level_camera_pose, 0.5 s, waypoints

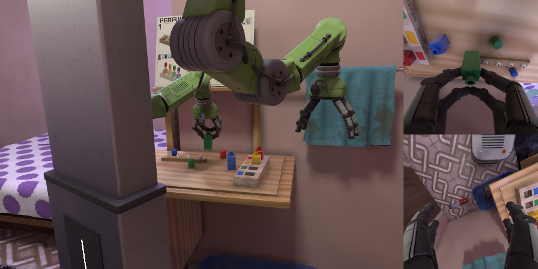R 340 234 927, 2 100 2, -76 0 65, 126, tips 18 -74 147, 18 74 147, -18 74 147, -18 -74 147. L 15 322 1296, 10 89 44, -97 0 22, 25, tips 19 21 145, 18 -21 146, -18 -6 140, -18 4 140. Base. Camera 472, -1 24 97, 100 4 0
R585559482502600502424500565126t500500500i500500500m500500500r500500500 L504580574510589544403500522025t500500500i500500500m500500500r500500500 B500500500

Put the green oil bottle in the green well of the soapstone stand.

L537580548515589543405500533010t500473487i500539480m500520488r500480488
